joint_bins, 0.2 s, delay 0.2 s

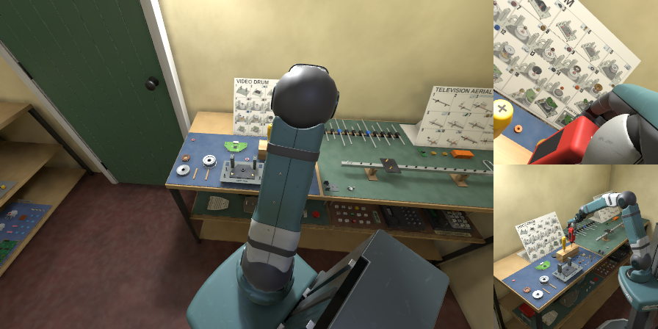R joints 59 21 101 21 0, 379 -500 206, 0 0 -100, 52 -86 0, 37, tips 15 20 124, 21 70 125, 4 73 125. Torso joints 571. Base. Head -43 49. Camera -2 119 735, 49 -45 -75, -68 -73 0

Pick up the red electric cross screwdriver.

124 113 130 141 128 58 128 128 128 128 128 128 128 128 128 128 128 128 128 128 128
